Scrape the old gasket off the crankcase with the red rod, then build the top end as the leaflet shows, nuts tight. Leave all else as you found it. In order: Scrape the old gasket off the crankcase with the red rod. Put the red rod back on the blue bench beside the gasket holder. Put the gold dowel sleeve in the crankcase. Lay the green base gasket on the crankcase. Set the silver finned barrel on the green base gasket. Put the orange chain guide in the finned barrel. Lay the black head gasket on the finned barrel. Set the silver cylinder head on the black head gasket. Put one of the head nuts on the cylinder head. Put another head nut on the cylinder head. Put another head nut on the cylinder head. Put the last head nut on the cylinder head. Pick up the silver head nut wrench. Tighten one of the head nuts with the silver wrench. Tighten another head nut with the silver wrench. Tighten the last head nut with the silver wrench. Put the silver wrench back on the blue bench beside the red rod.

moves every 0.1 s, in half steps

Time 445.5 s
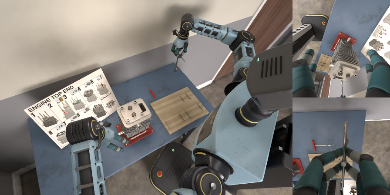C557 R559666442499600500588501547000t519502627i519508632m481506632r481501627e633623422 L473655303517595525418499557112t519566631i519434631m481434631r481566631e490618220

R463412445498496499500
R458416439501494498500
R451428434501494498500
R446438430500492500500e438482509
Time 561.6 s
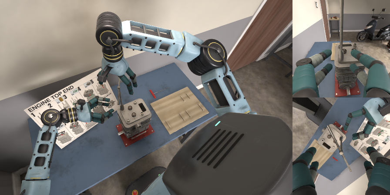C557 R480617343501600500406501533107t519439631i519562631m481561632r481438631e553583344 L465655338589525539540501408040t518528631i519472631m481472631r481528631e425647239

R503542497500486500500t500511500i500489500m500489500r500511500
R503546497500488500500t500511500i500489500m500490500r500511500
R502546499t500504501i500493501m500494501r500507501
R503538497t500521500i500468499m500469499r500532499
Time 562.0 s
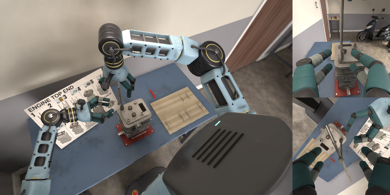C557 R480625342501600500404501527084t519450632i519550632m481551632r481450632e554586346 L465655338589525539540501408040t518528631i519472631m481472631r481528631e425647239

Rt500502500i500497500m500497500r500503500
Rt500498499i500501499m500502499r500499499
Rt500493499i500510499m500509499r500490499
Rt500496499i500507499m500506499r500493499
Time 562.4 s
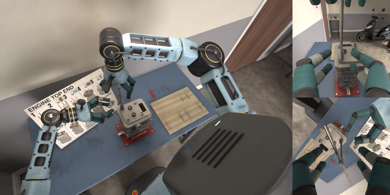C557 R480627342500600500404501527076t519453631i519545632m481546632r481455632e554588347 L466655338589525539540501408040t518528631i519472631m481472631r481528631e425647239

hold
R504500499500508500500m500502499
R502498499500542500500
R502498499500582500500
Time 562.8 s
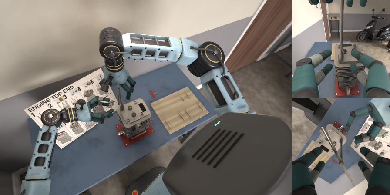C557 R480627342501600499408501538080t519452631i519548631m481548631r481453631e555587347 L466655338589525539540501408040t518528631i519472631m481472631r481528631e425647239

R502498501500614500500r500499500
R504498501500628500500e502484494
R504498501500632500500
R504496499502634501500
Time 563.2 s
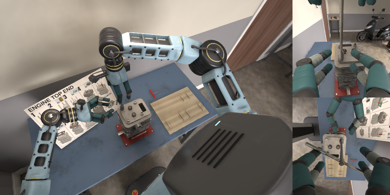C557 R480627342500600499456501590080t519452631i519548631m481548631r481452631e555585346 L465655338589525539540501408040t518528631i519472631m481472631r481528631e425647239

R505496497502634501500
R503498497502632501500
R502498499499632502500e503480490
R502498499499632502500
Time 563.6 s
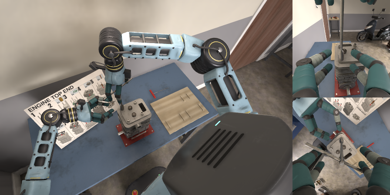C557 R479627342500600500520500598080t519452631i519548631m481549631r481452631e555582345 L466655338589525539540501408040t518528631i519472631m481472631r481528631e425647239

R504498499500634500500
R504500499500634500500
R502500499500634500500
R502498499502628501500m500498501
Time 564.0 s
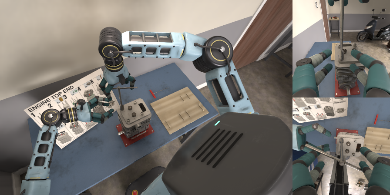C557 R479627342500600500587501550081t518451631i519548631m481551631r481452631e556579344 L465655338589525539540501408040t518528631i519472631m481472631r481528631e424647239

R505498497500594500500m500497501e499482489
R505498497500554500500t501502501m500496501
Rm500495501
Rt501503501
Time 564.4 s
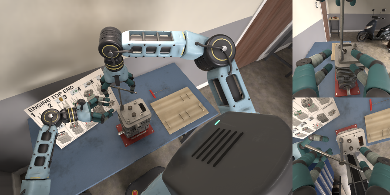C557 R479627343499600500597501522082t518449631i519548631m481551631r481452631e556577342 L465655338589525539540501408040t518528631i519472631m481472631r481528631e425647239

Rt501506500i500494500m500493500r500506500
Rt501512500i500484500m500483500r500516500
R503500497500510500500t501519500i500473498m500472499r500526498
R503500497500518500500i500479498
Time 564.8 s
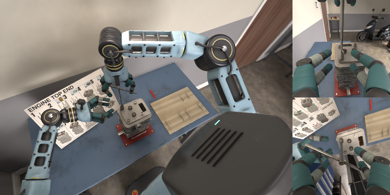C557 R479627343500600500598501521059t518456631i519531631m481546631r481469631e556577342 L466655338589525539540501408040t518528631i519472631m481472631r481528631e425647239

R505498497502526501500t501511500i500493499m500481499r500507499
R502498499502530501500t501511499i500499500m500483499r500502500
R502498499500532500500t501508499i500504500m500488499r500495500
R501498498500532500500t501507500i500506501m500491500r500494501
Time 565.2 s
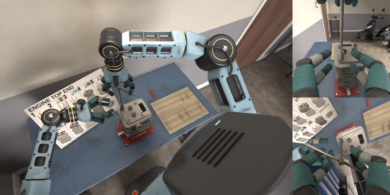C557 R479627343500600500600500509053t518458631i519527630m481544631r481473630e556576342 L466655338589525539540501408040t518528631i519472631m481472631r481528631e425647239

R502498499500532500500t501505500i500507501m500492500r500493501
R502498499500532500500t501504500i500507501m500493500r500493501
R502498499500532500500t501504500i500505500m500493500
R502498499500534500500i500504500m500493500r500496500
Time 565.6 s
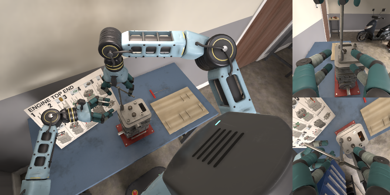C557 R479627343500600500600500496061t517457631i519534631m481546631r481466631e556576342 L466655338589525539540501408040t518528631i519472631m481472631r481528631e425647239

R502498499500534500500t501504500i500503500m500493500r500497500
R502498499500534500500t501497500i500511500m500499500r500489500
R502498499500534500500
R502498499500534500500t501497500
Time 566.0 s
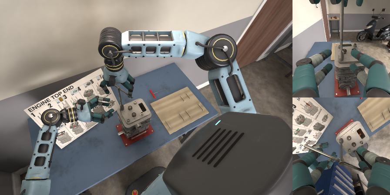C557 R479627343500600500598500483075t517452631i519543631m481549630r481457631e556575341 L466655338589525539540501408040t518528631i519472631m481472631r481528631e425647239

R502498499500534500500m500497501
R503498497500534500500i500502500m500497501r500498500
R503498497500534500500
R503498497500536500500i500501500
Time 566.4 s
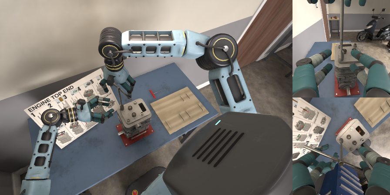C557 R479627343500600500595500470079t517450630i519545631m481552631r481454631e556575341 L466655338589525539540501408040t518528631i519472631m481472631r481528631e425647239

R501498498502536501500
R501498498502536501500
R501498498500536500500
R501498496500536500500
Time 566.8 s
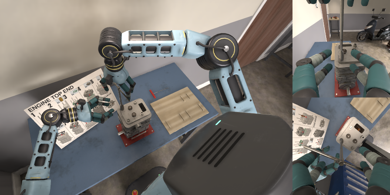C557 R479627343500600500590500457079t516450630i519546631m481552631r481454631e556574341 L466655338589525539540501408040t518528631i519472631m481472631r481528631e425647239

R501498496500536500500
R501496496500536500500
R501496496500534500500
R501496496500530500500
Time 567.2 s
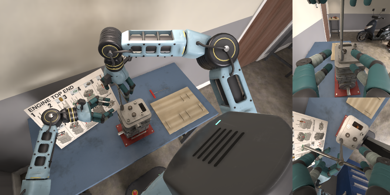C557 R479627343500600500584500446080t516450630i519546631m481553631r481454631e556574340 L466655338589525539540501408040t518528631i519472631m481472631r481528631e425647239

R501496496502526501500
R501498496502524501500
R501498496500522500500m500493501
R501498496500522500500t502505501i500499500m500492501r500501500
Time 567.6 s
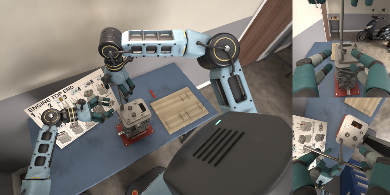C557 R479627343500600500581500441081t516449630i519546631m481553631r481454631e556573340 L466655338589525539540501408040t518528631i519472631m481472631r481528631e425647239

R501498496500522500500i500498500m500491501r500502500
R501498498500522500500t502506501i500497500m500490501r500503500
R501498498500522500500t502508501i500495500m500488501r500505500
R501498498500522500500
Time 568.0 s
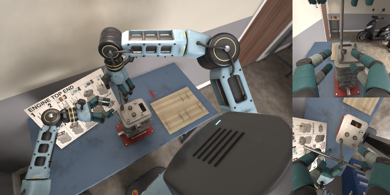C557 R479627343500600500579500438077t516449631i519543631m481553631r481457631e556573340 L466655338589525539540501408040t518528631i519472631m481472631r481528631e425647239

R501498498500524500500t502507501i500499500m500489501r500501500
R501498498500524500500t502506501i500501500m500491501r500499500
R501498498500524500500t503505500i500503500r500497500
R501498498500522500500m500492501r500497500
